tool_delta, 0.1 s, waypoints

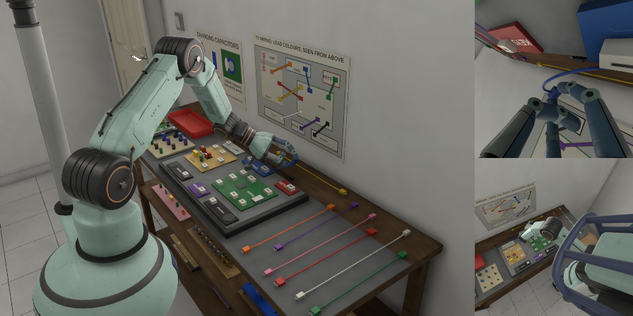R 127 675 1156, 83 51 -21, 27 -3 96, 26, tips 0 28 102, 15 6 147, -17 6 148. Base. Camera 758, -4 49 87, 100 8 0

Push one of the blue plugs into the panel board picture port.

R503499488488494455485t500500499i492500497m509498497 B500500500
